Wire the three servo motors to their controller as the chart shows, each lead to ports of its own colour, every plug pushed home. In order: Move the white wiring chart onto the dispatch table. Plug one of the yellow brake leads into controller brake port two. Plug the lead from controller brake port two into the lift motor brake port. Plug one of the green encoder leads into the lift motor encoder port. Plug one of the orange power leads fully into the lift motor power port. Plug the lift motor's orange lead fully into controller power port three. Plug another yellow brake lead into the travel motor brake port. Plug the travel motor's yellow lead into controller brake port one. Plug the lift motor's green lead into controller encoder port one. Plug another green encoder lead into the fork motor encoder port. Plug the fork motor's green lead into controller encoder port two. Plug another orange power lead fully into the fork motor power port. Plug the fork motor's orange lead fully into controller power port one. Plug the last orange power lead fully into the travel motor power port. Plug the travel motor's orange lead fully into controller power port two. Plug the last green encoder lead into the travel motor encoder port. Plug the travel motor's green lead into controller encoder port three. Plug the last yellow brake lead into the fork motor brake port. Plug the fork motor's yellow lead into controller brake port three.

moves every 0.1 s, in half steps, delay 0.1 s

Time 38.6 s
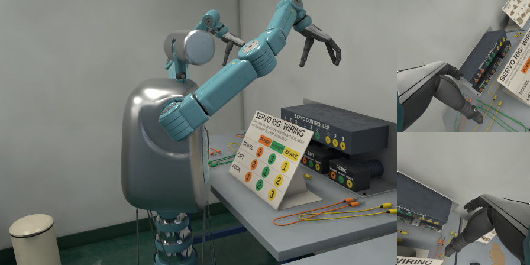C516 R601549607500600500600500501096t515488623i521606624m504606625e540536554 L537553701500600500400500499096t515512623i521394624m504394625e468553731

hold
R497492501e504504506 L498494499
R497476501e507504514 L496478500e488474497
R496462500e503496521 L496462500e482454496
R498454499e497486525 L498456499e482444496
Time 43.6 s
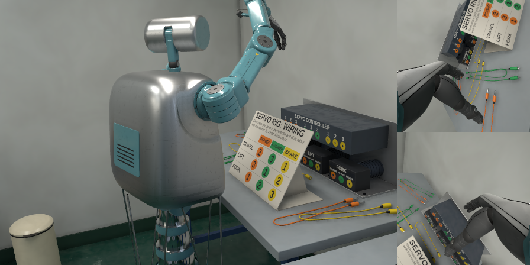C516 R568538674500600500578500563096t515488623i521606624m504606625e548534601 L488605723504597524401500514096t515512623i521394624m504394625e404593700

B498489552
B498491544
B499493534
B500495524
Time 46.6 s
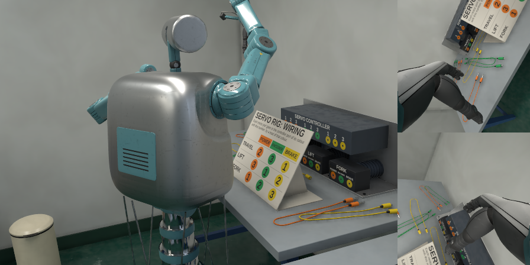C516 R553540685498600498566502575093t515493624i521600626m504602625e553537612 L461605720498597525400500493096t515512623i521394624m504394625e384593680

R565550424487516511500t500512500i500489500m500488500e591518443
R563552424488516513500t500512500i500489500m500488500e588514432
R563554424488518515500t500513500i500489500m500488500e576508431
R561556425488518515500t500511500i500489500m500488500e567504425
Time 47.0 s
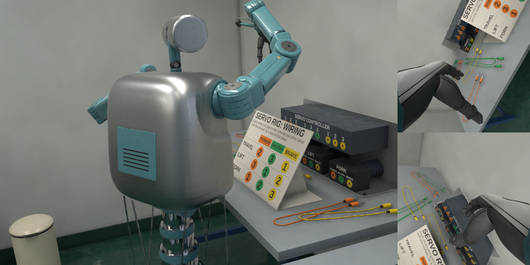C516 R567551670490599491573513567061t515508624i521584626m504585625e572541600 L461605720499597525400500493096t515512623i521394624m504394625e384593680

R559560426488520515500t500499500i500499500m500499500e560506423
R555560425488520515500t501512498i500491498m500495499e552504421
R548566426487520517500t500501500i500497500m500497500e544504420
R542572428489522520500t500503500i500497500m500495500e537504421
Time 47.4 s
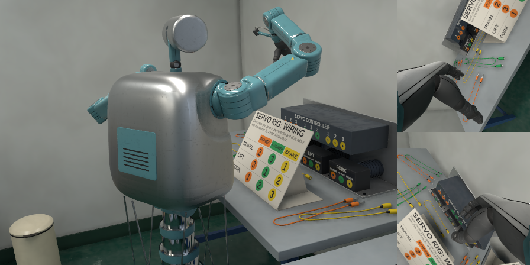C516 R578563654478596485580527554044t515517624i521575625m504577625e585542583 L461605720498597525400500493096t515512623i521394624m504394625e384593680

R529580435488524522500t501513498i500492499m500495499e531512430
R515584442489524520500t502531490i499480494m500490497
R497584456491522518500t499498500i500502500m500501500
R483580469494518517500
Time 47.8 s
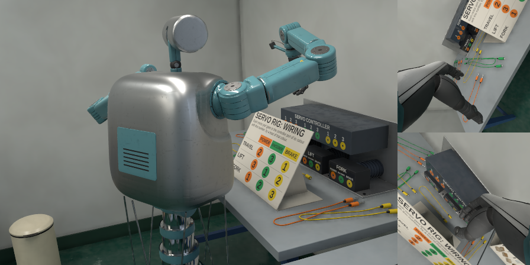C516 R584580639462591483582542538016t516535621i521563623m504569624e592546569 L461605720498597525400500493096t515512623i521394624m504394625e384593680

R476566479495510511500m500505502
R476550488
R485526494
R496508499
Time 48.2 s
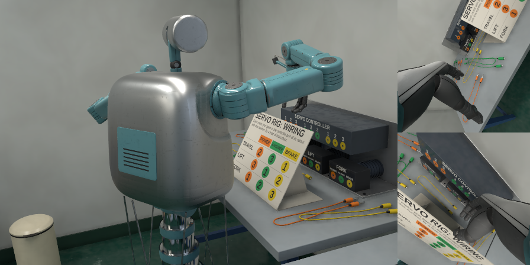C516 R580594634453587483582550529035t515522624i521572625m504573625e595553564 L461605720498597525400500493096t515512623i521394624m504394625e384593680

hold
hold
R490518497
R481536495500502500500
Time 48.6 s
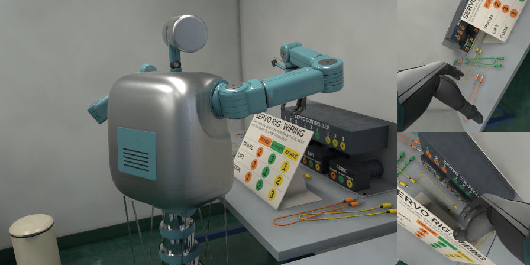C516 R579595634453587483581550529036t515521624i521572625m504573625e595554564 L461605720498597525400500493096t515512623i521394624m504394625e384593680

R477544494
R479540494
R479538492
R481534493e502506494
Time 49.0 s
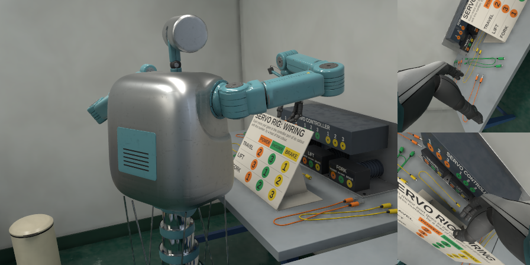C516 R575603633453587483582550528036t515521624i521572625m504573625e596557563 L461605720498597525400500493096t515512623i521394624m504394625e384593680

R489520495e501502496
R496506499
hold
Rt501502501i500499501m500497500
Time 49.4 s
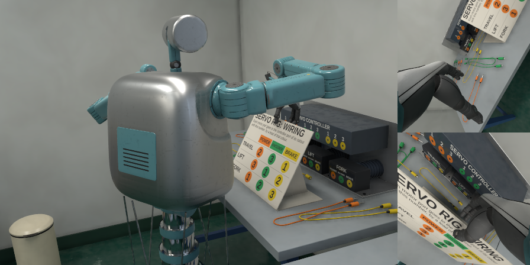C516 R572608632453587483582550528036t515521624i521572625m504573625e596559563 L461605720498597525400500493096t515512623i521394624m504394625e384593680

Rt501504501i500496501m500495500
Rt500505500i500495500m500495500
Rt500506500i500493500m500495500
Rt500505500i500494500m500495500
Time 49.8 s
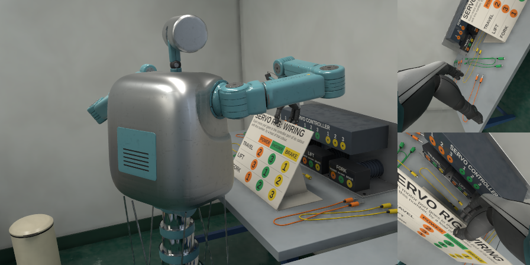C516 R572608632453587483582550528027t515526625i521568626m504568625e596559563 L461605720498597525400500493096t515512623i521394624m504394625e384593680

Rt500505500i500494500m500495500
Rt500505500i500493500m500495500
Rt500505500i500494500m500495500
Rt500505500i500493500m500494500
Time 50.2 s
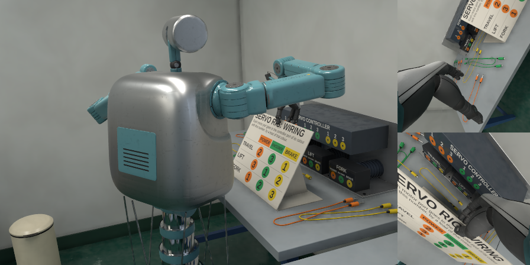C516 R572608632453587483582550528015t515531625i521561626m504562626e596559563 L461605720498597525400500493096t515512623i521394624m504394625e384593680

Rt500500499i500493500m500494500
Rt500499499i500493499m500494499
Rm500494499
Rt500506499i500496498m500499499
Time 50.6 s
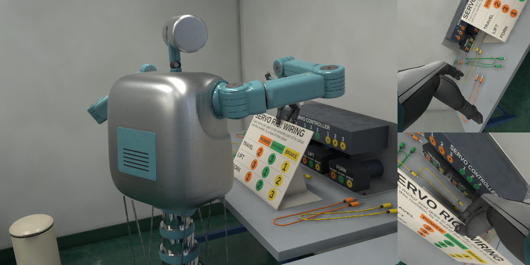C516 R572608632453587483582550528007t515532624i521553626m504555625e596559563 L461605720498597525400500493096t515512623i521394624m504394625e384593680

Rt501516495i499492496m500498498
Rt503526490i499486493m500495496
Rt504530487i498482491m500493496
R500498500499500502500t504528488i500481490
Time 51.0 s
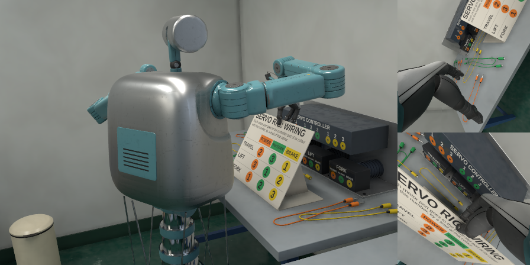C516 R572608632453587483582550528000t515537623i519549624m504551623e596559563 L461605720498597525400500493096t515512623i521394624m504394625e384593680

R492490498496500514500i501480490
R485480496491500527500m501494497
R479466492490500529500
R479454492492498523500
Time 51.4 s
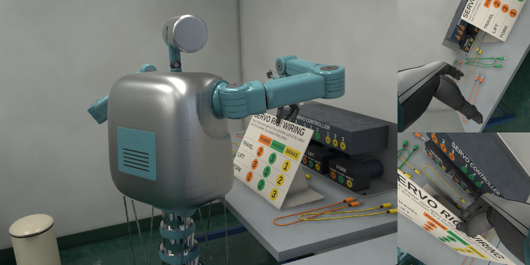C516 R570606631445581481577558526000t515538624i521549625m504551623e596559563 L461605720498597525400500493096t515512623i521394624m504394625e384593680

R481452495493498519500
R483458495494500517500
R490476497497500512500
R498490499498500506500
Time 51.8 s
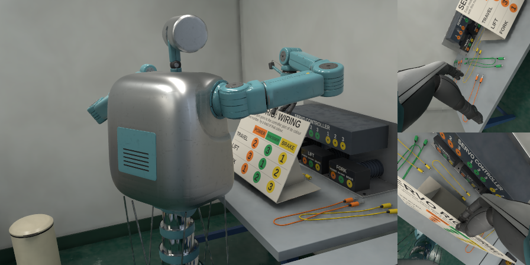C516 R566596630434571476567570524000t515537624i521548624m504551623e596557564 L461605720498597525400500493096t515512623i521394624m504394625e384593680

hold
R500500500
hold
hold
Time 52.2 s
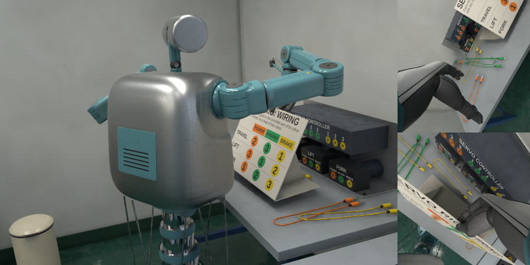C516 R565595630432570476566572523000t515536624i521548624m504551623e596557565 L461605720498597525400500493096t515512623i521394624m504394625e384593680

R501480498
R500462500
R500456500
R500464500
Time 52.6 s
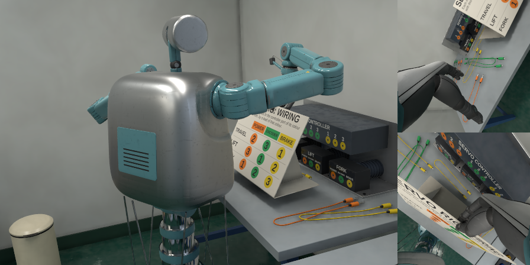C516 R565591630432570476566572523000t515536624i521548624m504551623e595555565 L461605720498597525400500493096t515512623i521394624m504394625e384593680

R500478500
R500492500499500502500
hold
hold
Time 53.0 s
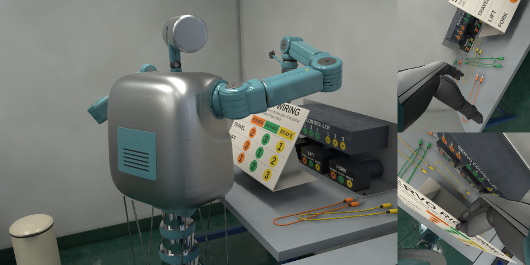C516 R565587630432570476566572523000t515536624i521548624m504551623e595553566 L461605720498597525400500493096t515512623i521394624m504394625e384593680

B498498497
B492493488
B483485474
R501498494 B473477461
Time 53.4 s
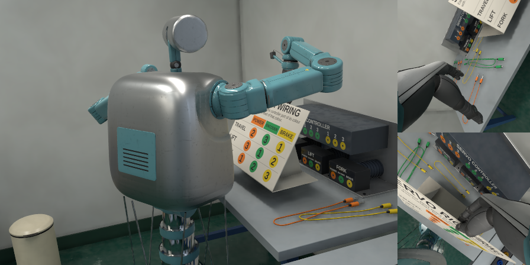C516 R566587627432570477566572522000t515537624i521548624m504551623e595553562 L463606719499597524400500495096t515512623i521394624m504394625e385593679

B464471450
B458466441
B454463434
B451461430
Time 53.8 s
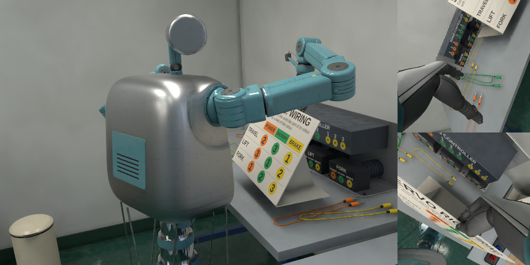C516 R572587593429570487568572512000t515536624i521548624m504551623e591553525 L484605699502597524400500509096t515512623i521394624m504394625e401593671

B449460428
B450461430
B453463434
B458467441
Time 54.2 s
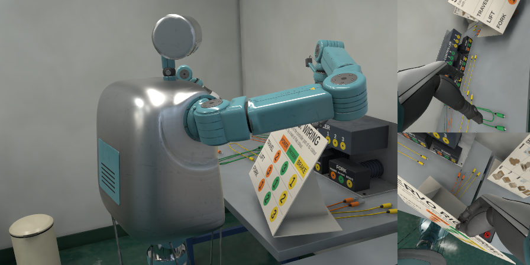C516 R572587541428570503569572498000t515536624i521548624m504551623e576553471 L508605664507597524405500530096t515512623i521394624m504394625e421592655

B465472449
B473478460
B482484473
B491492486
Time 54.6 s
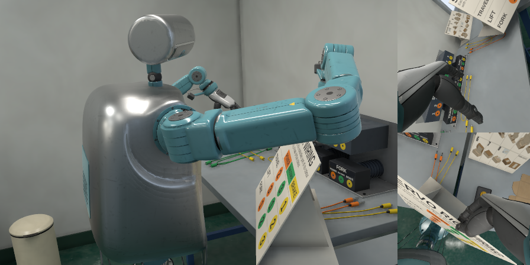C516 R564587504430570514568572487000t515536624i521548624m504551623e557553435 L521605635511597522411500545096t515512623i521394624m504394625e434592641

hold
hold
hold
hold
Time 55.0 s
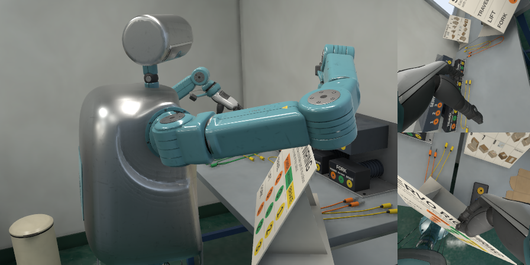C516 R563587500430570516568572485000t515536624i521548624m504551623e554553430 L523605632512597522412500547096t515512623i521394624m504394625e435593638

hold
hold
hold
hold
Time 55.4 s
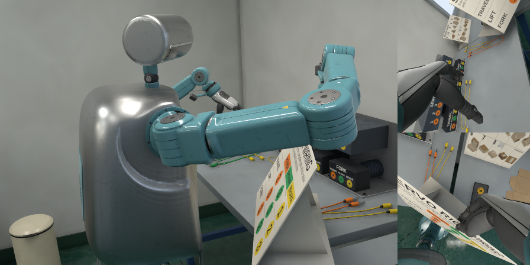C516 R563587500430570516568572485000t515536624i521548624m504551623e554553430 L523605632512597522412500547096t515512623i521394624m504394625e435593638

R503498497501502502500
R522498489501512504500
R542498479500524506500
R552498473500532506500
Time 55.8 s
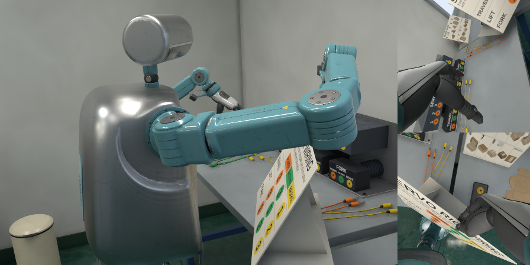C516 R565586499430569518567572483000t515537624i521548624m504551623e554554429 L523605632512597522412500547096t515512623i521394624m504394625e435593638

R554498473502534506500
R550498474502534506500
R548498472502534506500
R547498475502534506500
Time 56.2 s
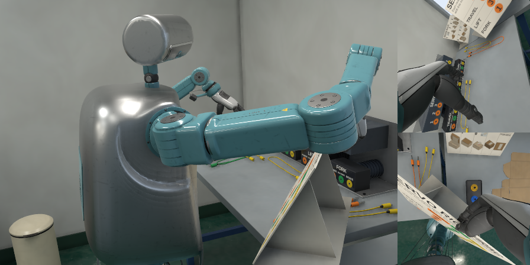C516 R576586494433566535557575468000t515536624i521548624m504551623e553554427 L523605632512597522412500547096t515512623i521394624m504394625e435593638

R545500476504532505500
R543502478504532505500
R540502479504534505500t503529486m501495498
R534502481504534505500
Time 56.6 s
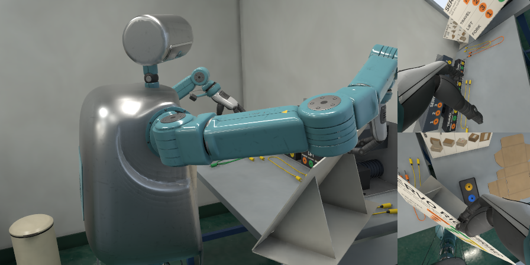C516 R586586489441563552545578457000t515536624i521548624m504551623e553555425 L523605632512597522412500547096t515512623i521394624m504394625e435593638

R528504483504532505500
R525506486506532505500
R521506487506532505500
R515508489506534505500e488504476
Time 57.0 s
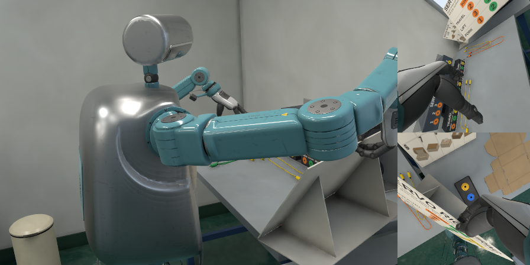C516 R593587486454559566531581450000t515537624i521548624m505551624e552557423 L523605632512597522412500547096t515512623i521394624m504394625e435593638

R510510491508534504500e487504473
R506516494507528502500
R503526497505520503500
R500546500503512501500
